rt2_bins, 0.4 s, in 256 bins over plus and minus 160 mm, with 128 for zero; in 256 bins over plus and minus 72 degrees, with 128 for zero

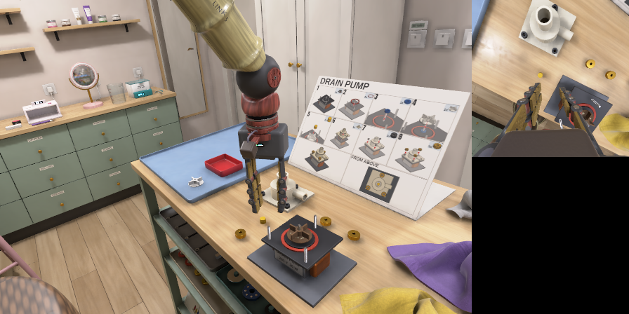R 596 38 85, 2 0 -100, 50 -87 1, 41. Camera 209 -385 466, 54 73 -42, 77 -63 -11

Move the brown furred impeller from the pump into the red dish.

0 113 70 160 128 128 148 167
